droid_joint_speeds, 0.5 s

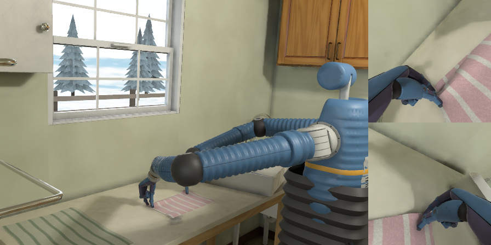R joints 84 4 -104 82 61 -93 128, 716 164 16, -7 8 -99, 70 -71 -11, 10, tips 16 22 144, 15 58 141, 6 36 75, -9 33 66. L joints 73 68 -90 104 55 -52 48, 706 452 17, -9 0 -100, -100 0 9, 9, tips 17 -23 145, 15 -57 141, 7 -36 75, -9 -33 65. Torso joints 451. Camera -520 1585 703, 66 -73 -16, -73 -68 5

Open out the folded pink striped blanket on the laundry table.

[0.03, -0.05, -0.05, 0.01, -0.07, -0.08, 0.05, 0.94, 0.000, -0.003, 0.000, 0.000, 0.002, 0.002, 0.001, 0.000, 0.002, 0.000, -0.002, 0.005, -0.04, 0.06, 0.02, 0.09, -0.16, 0.06, 0.11, 1.00, 0.001, -0.013, -0.002, 0.001, 0.012, -0.002, -0.001, -0.004, -0.008, 0.000, -0.003, -0.008, 0.000]
